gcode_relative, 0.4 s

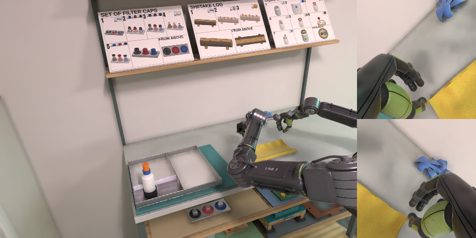R 640 -107 97, 14 1 -99, 99 9 14, 9, tips 16 37 122, 23 62 124, 6 62 124, -10 40 65, -21 39 58. L 645 107 95, 14 -2 -99, -98 16 -14, 17, tips 15 -32 124, 24 -64 125, 6 -64 125, -10 -40 66, -21 -39 60. Base. Camera -258 694 699, 88 -23 -41, -28 -95 -9

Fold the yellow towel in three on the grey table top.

T1 G91 G1 X0.8 Y0.6 Z0.3 A0.0 B0.0 C0.0 S20.8
T1 M100 (thumb) -0.4 -3.6 1.1
T1 M100 (index) 0.3 1.1 0.9
T1 M100 (middle) 0.0 1.4 0.9
T1 M100 (ring) 0.0 -0.1 -0.8
T1 M100 (little) -0.1 0.6 0.9
T2 G91 G1 X0.7 Y0.0 Z-0.5 A0.0 B0.0 C0.0 S21.0
T2 M100 (thumb) 0.1 7.9 1.6
T2 M100 (index) 0.0 -2.9 1.1
T2 M100 (middle) 0.0 -3.2 1.8
T2 M100 (ring) 0.0 -0.2 2.1
T2 M100 (little) 0.6 0.0 1.2
